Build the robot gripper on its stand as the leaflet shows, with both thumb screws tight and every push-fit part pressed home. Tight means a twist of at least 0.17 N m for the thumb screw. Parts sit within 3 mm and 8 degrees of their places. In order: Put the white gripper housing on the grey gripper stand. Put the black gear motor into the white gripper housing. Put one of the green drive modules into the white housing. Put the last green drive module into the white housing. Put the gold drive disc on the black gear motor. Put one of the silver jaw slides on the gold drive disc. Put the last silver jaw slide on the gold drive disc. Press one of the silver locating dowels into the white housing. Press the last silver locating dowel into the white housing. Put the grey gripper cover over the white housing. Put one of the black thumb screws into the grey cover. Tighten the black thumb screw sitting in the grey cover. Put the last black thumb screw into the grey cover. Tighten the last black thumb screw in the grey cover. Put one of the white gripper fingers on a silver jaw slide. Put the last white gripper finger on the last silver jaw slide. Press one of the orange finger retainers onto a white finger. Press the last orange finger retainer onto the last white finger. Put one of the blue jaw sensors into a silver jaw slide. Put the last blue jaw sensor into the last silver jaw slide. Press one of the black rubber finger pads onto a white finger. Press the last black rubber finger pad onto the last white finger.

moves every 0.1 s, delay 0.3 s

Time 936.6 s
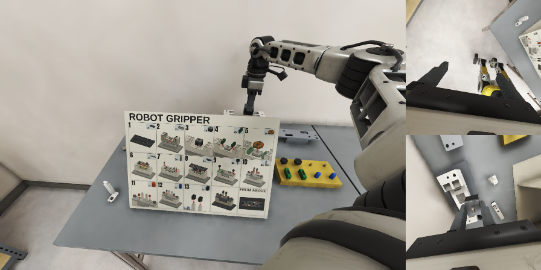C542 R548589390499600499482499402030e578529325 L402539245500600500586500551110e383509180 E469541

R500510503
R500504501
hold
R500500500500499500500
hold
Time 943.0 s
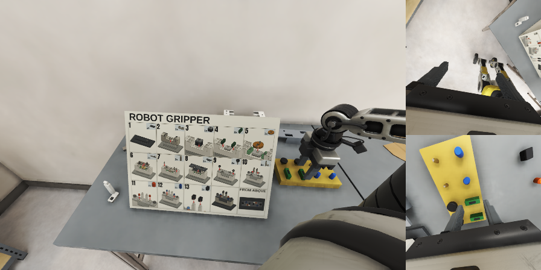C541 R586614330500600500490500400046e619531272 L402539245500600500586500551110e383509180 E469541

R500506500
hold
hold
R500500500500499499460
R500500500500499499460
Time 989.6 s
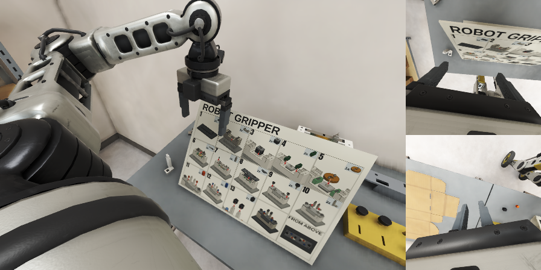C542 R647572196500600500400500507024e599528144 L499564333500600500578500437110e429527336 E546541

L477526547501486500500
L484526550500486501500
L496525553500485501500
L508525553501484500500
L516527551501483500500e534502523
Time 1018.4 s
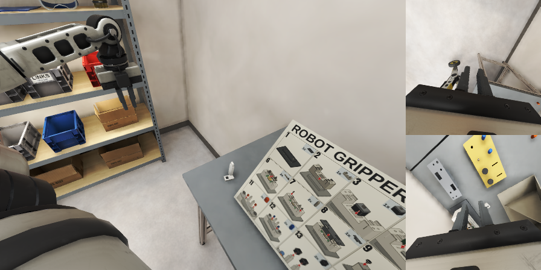C542 R650572241500600500403500477024e619528177 L432572363500600500579500561018e394528303 E528541

E335500
E343500
E358500
E379500
E406500
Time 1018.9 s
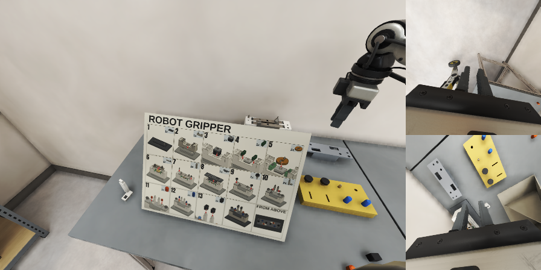C542 R587572351500600500454500411024e616528286 L353572264500600500506500600018e374528196 E479541

E437500
hold
hold
hold
hold
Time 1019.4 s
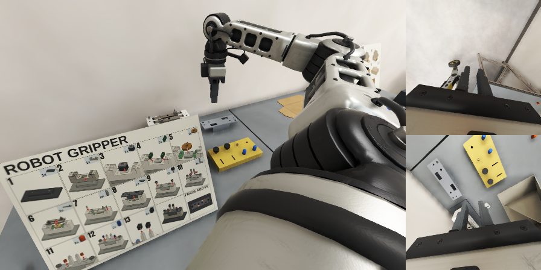C542 R508572379500600500509500400024e567528339 L356571180500600500451500587018e410528134 E447541

hold
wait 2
R508504498500502500500
R517509495500504500500
R529516491500506500500
R539524488500507500500
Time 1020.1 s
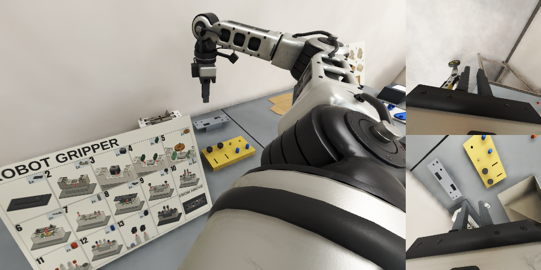C542 R504572379500600500511500401024e564528341 L358572176500600500449500586018e413528131 E445541

R543533487500508500500
R541541488500507500500
R532548491500506500500e524511477
R522552493500504500500e514509485
R511549496500502500500
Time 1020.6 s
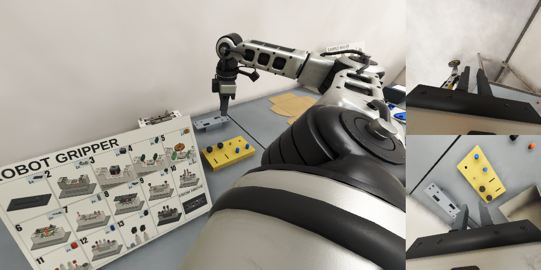C542 R522585373500600500499500400024e578535331 L358571176500600500449500586018e413528131 E445541

R504542499
R500530500
R500520500
R500510500
hold
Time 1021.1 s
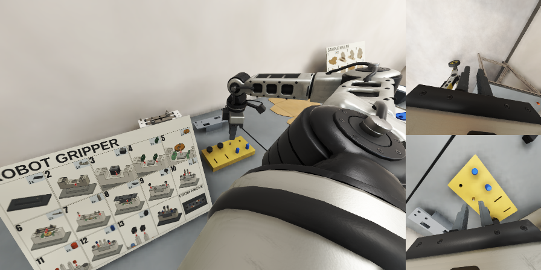C542 R531610370500600500494500400024e584537325 L358572176500600500449500586018e413528131 E445541

hold
hold
R499507500e500506500 Le499505501
R499513500
R500513500
R500509500
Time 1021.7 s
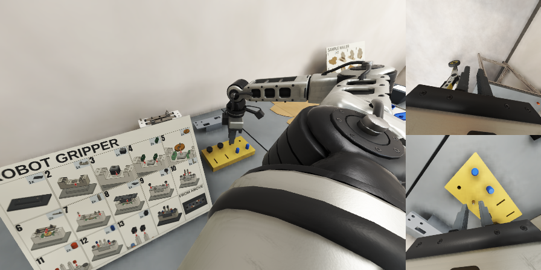C542 R530614370500600500494500400024e583537326 L358571176500600500449500586018e413528131 E445541

R500505500
hold
hold
R500500500500500500476
hold
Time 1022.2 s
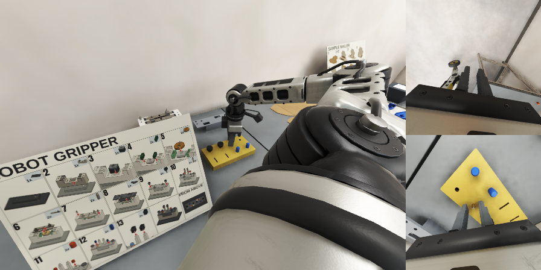C542 R530618370500600500494500400024e582536328 L358570176500600500449500586018e413528131 E445541

hold
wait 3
R500491500
R498482501
R488475505
R475472511
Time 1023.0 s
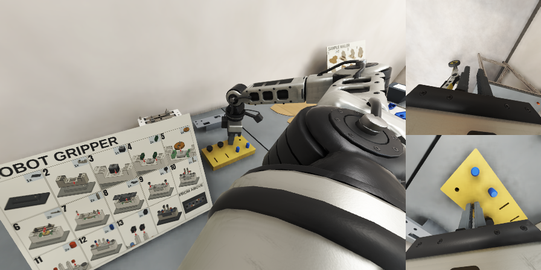C542 R530618370500600500494500400007e582536328 L358570176500600500449500586018e413528131 E445541

R460473519
R448478524
R443481526
R442481527
R443481527e442483521
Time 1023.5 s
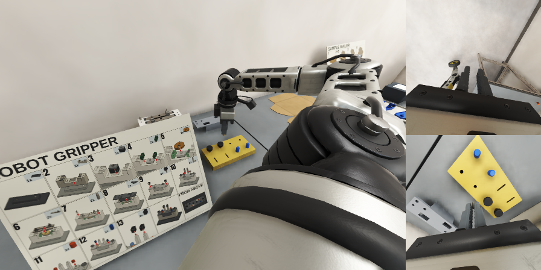C542 R520605375500600500494500400007e576534333 L358570176500600500449500586018e413528131 E445541

R445482526
R450484524
R458490519
R471499514
R483506509
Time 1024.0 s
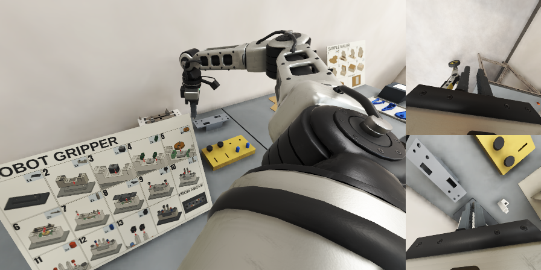C542 R489595390500600500493500400007e545526347 L358570176500600500449500586018e413528131 E445541

R493506504
hold
hold
hold
R500502500500501500500
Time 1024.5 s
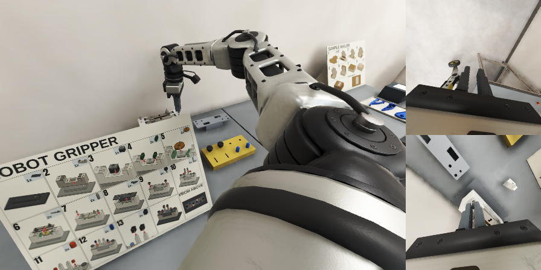C542 R475594397500600500494500400007e527527349 L358570176500600500449500586018e413528131 E445541

R500503500
R500503499
R500502499
R500502500
hold
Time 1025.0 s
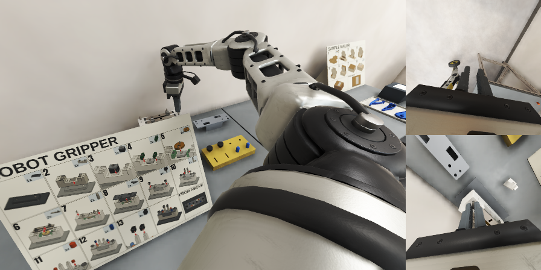C542 R475595397500600500493500400007e527527349 L358570176500600500449500586018e413528131 E445541

R500500500
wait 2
R500500500501500499500
R500501500
R500502500
R500504500
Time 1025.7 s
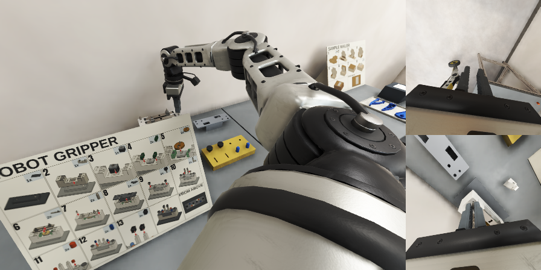C542 R475595397500600500493500400007e527527349 L358570176500600500449500586018e413528131 E445541

hold
hold
hold
R501505500
R501510500
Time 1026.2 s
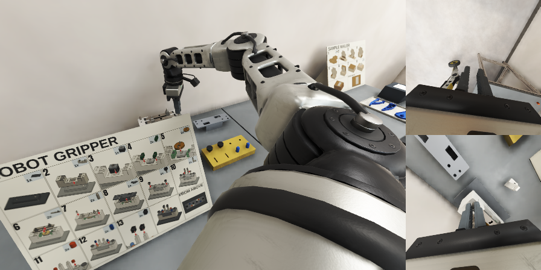C542 R475597397501600501493501400007e527528349 L358570176500600500449500586018e413528131 E445541

R501513500
R501514500
R501516500
R501513500
R501511500
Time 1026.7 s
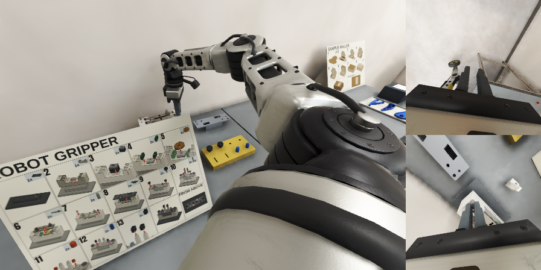C541 R475599397500600501493501400007e527529349 L358570176500600500449500586018e413528132 E445541

hold
hold
R501506501
R501502501500500499511
R501500500
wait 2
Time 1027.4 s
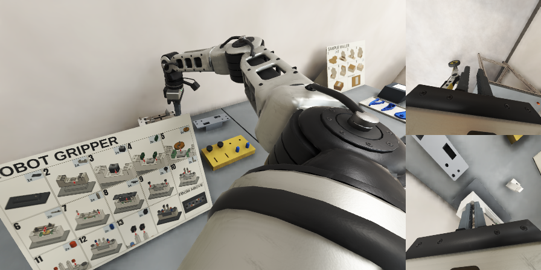C542 R475600397500600501493501400007e526529349 L358570176500600500449500586018e413528131 E445541

hold
R500500501
hold
hold
hold
R500493500
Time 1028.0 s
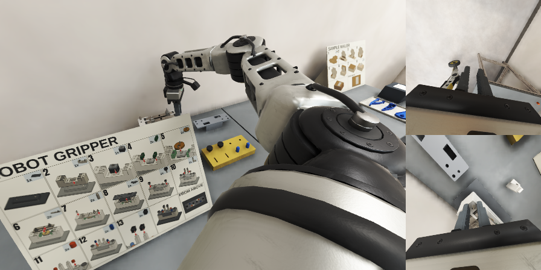C542 R475600397501600501493501400018e527529349 L358570176500600500449500586018e413528131 E445541

R500485500500499500500
R504481501500498500500
R509483503500496500500
R520494506499493500500
R531507510499489500540
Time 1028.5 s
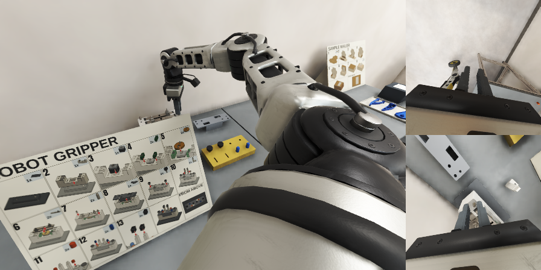C542 R476595397501600501494501400018e528527349 L358570176500600500449500586018e413528131 E445541

R542518513500486500540
R547523515500485500540
R548524515500484500540
R545524515500484500540
R539523513500486500540
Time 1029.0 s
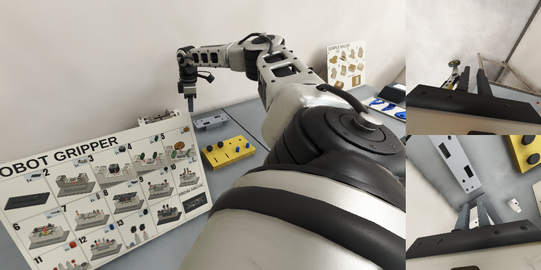C542 R491598402501600501513501401018e537528348 L358570176500600500449500586018e413528131 E445541

R530521510500489500533
R518518506500493500500
R510514503500497500500
R504508501500499500500
hold
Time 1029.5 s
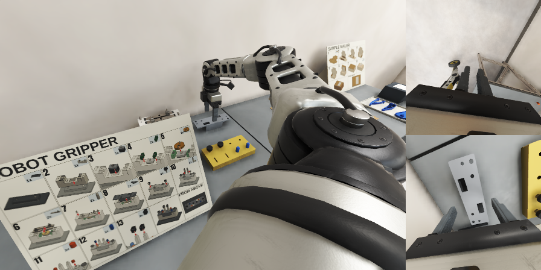C542 R512611408500600500538500407080e545534347 L358570176500600500449500586018e413528131 E445541

hold
hold
R499507500
R498514500
R498516500
R499513500
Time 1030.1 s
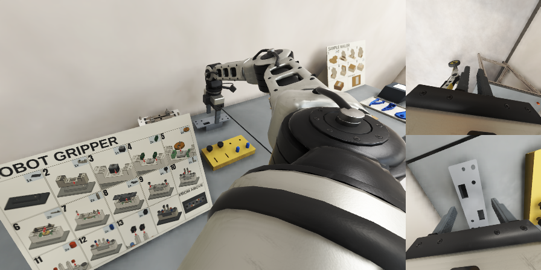C542 R513613408500600500538500408080e545535347 L358570176500600500449500586018e413528131 E445541

R500510500
R500507500
hold
hold
R500500500500500500460
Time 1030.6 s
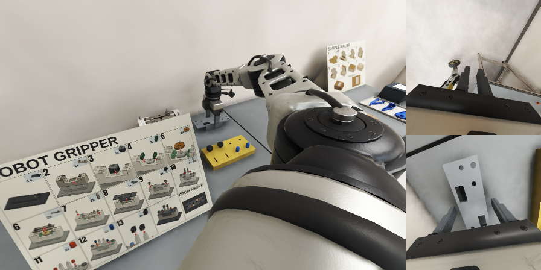C542 R513620408500600500538500408080e542539348 L358570176500600500449500586018e413528131 E445541

R500500500500500500460
R500500500500500500460
R500500500500500500490
R500500500500500500490
R500500500500500500490
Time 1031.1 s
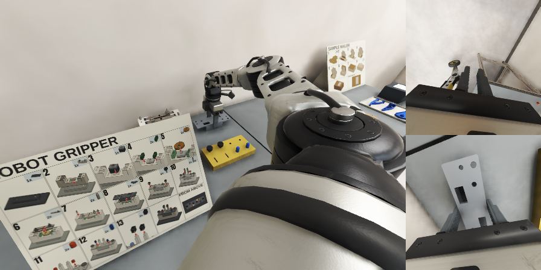C542 R513621409500600500538500408055e541539348 L358570176500600500449500586018e413528131 E445541

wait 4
R500491500
R498480500e505486500
R493466498500499500500e508483500
R485455495e508482500
R474453492e500481499
R463455489500499500500e491483502
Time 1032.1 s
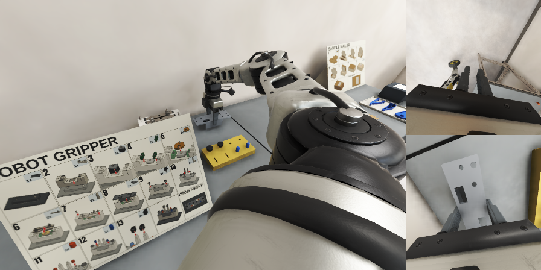C542 R512615408500600501539500408055e542536347 L358570176500600500449500586018e413528131 E445541

R454461486500498499500
R449466485499498500500
R447471485499498500500
R447473484500498500500
R446476484
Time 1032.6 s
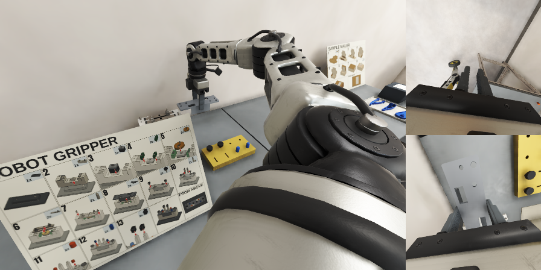C542 R494591403501600501541500409055e541527348 L358570176500600500449500586018e413528131 E445541

R447482484500499500500
R452496486500498500500
R461510488
R475524493
R487532497
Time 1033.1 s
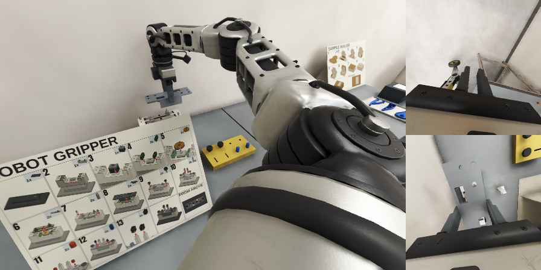C542 R465579395501600500544500410055e521522348 L358570176500600500449500586018e413528131 E445541

R496529499
R499520500
R500510500
hold
hold
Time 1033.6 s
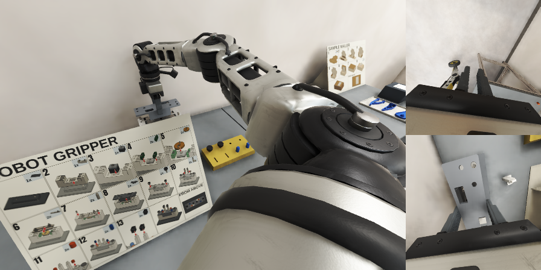C542 R455592392501600500544500410055e510528346 L358570176500600500449500586018e413528131 E445541

hold
R501500501
R502501501500501500500
R502503500
R501505500500501500500
R500505500
R500505500
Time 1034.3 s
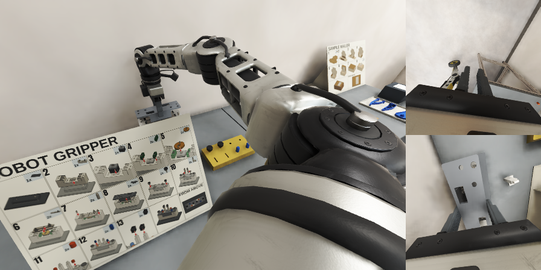C542 R455594392500600500544500410055e510529346 L358570176500600500449500586018e413528131 E445541

R500506500
R500506500
R500505500
R500505500
R500505500
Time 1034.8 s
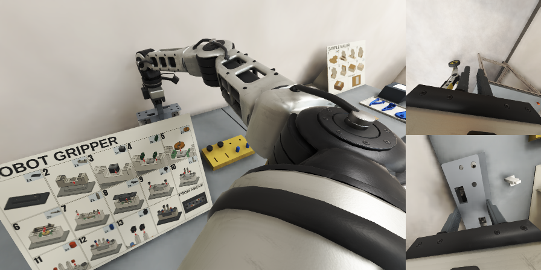C542 R456597392500600500543500410055e510530346 L358570176500600500449500586018e413528131 E445541

R500506500
R500506500
R500505500
R500505500
R500506500
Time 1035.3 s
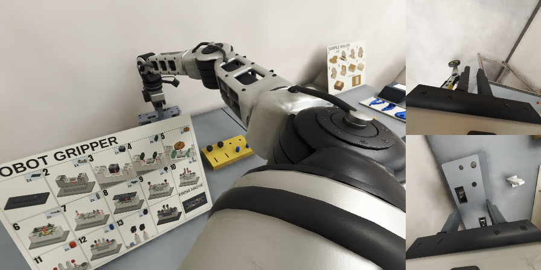C542 R456600392500600500543500410055e509532346 L358570176500600500449500586018e413528131 E445541

R500506500
hold
hold
hold
R500501500500500500513
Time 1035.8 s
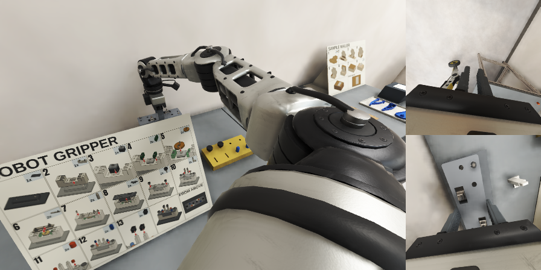C542 R455603392500600500543500410055e509533346 L358570176500600500449500586018e413528131 E445541

R500500500
hold
hold
hold
hold
R500492500
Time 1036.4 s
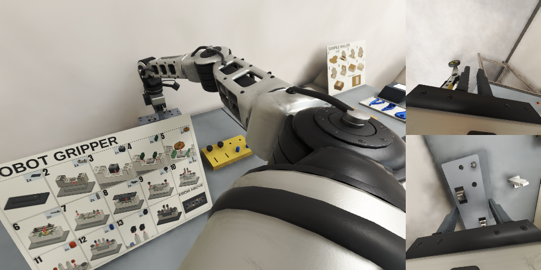C542 R455603392500600500543500410068e509533346 L358570176500600500449500586018e413528131 E445541

R501483500
R504474498
R509471495500501500500e518479504
R521479487500503500500
R534492479499505500470
R545506474499506500500
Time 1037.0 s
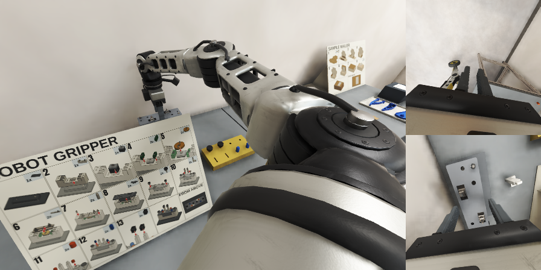C542 R456596392500600500543500410068e511530346 L358570176500600500449500586018e413528131 E445541

R550515470500506500500
R552519468500507500500
R552520468499507500500
R552520468499507500500
R550520469499507499500
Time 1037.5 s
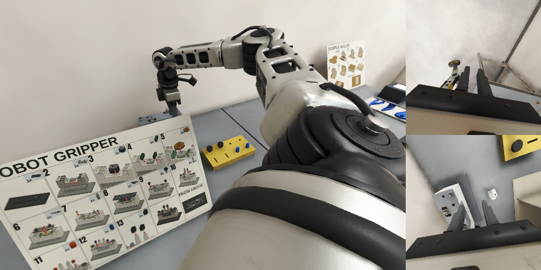C542 R475594380500600501535501406038e538525348 L358570176500600500449500586018e413528131 E445541

R544520473499506499500
R535519479499505500500
R523517486500503500500
R512515493500502499500
R504509497
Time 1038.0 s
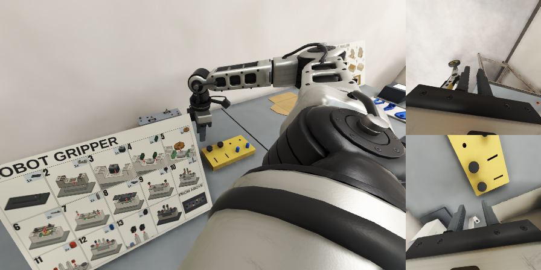C542 R501605364500600500523500403038e567532339 L358570176500600500449500586018e413528131 E445541

hold
hold
hold
R500507501
R500514500
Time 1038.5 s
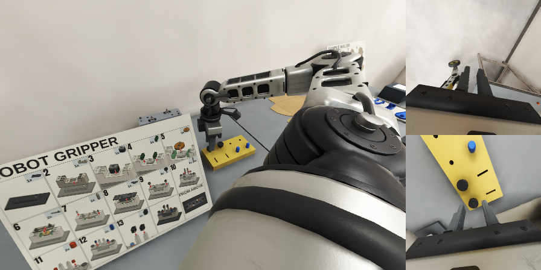C542 R508611359500600500520500402038e572534336 L358570176500600500449500586018e413528131 E445541

R501514500
R500509500500500501500
R500505500
hold
hold
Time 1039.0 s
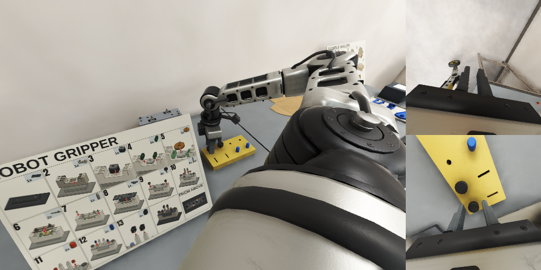C542 R508615359500600500519500402038e571534336 L358570176500600500449500586018e413528131 E445541

R500500500500500500462
hold
hold
hold
hold
